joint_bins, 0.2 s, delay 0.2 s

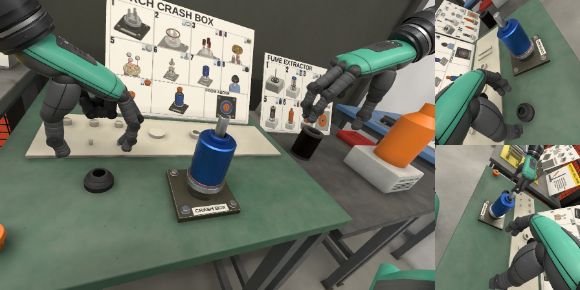R joints 96 108 -34 97 136 -106 -48, 355 -454 182, 0 0 -100, 51 86 0, 85, tips 15 -4 125, 24 97 126, 6 97 125, -10 41 66, -21 39 59. L joints 115 11 -66 83 101 -79 -20, 521 -125 80, 0 0 -100, 5 100 0, 61, tips 15 -9 124, 24 -85 125, 6 -85 125, -10 -40 66, -21 -39 59. Torso joints 63. Base. Head -42 14. Camera 252 -63 272, 56 -65 -51, -61 -74 27

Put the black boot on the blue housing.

128 127 130 127 128 127 129 227 128 128 128 128 128 128 128 128 128 128 128 128 128 128 128 121 129 129 131 122 129 128 162 128 128 128 128 128 128 128 128 128 128 128 128 128 128 128 127 128 128 128 128 128
